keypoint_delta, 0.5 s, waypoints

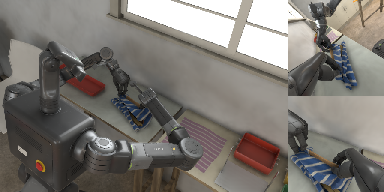R 53 913 999, -35 92 19, 61 6 79, 3, tips 18 41 124, 24 60 125, 6 56 125, -10 43 56, -22 42 51. L -67 900 1099, 6 100 -5, -74 8 66, 0, tips 14 -43 124, 26 -49 125, 8 -55 127, -10 -42 56, -22 -42 51. Base. Camera 1757, 4 64 77, 100 -7 0

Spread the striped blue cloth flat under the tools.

R503500498503502504498501496t501529485i497486495m499486492r500500500l500500500 L489501512499500502499501502t506469484i493515493m497519489r500500500l500500500 B500500500
